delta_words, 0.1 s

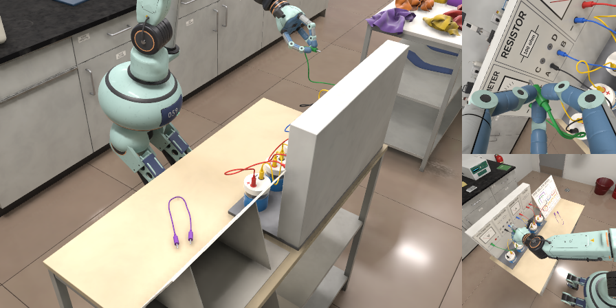R 256 619 1334, 56 45 -70, -34 89 30, 9, tips 0 -11 144, 12 5 144, -11 7 144. Base. Camera 984, 1 61 79, 100 -2 0

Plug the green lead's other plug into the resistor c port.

R right 13 down 13 near 25 tipnear 5 ccw 4 tipleft 5 close 8t500501499i491500497m510498496
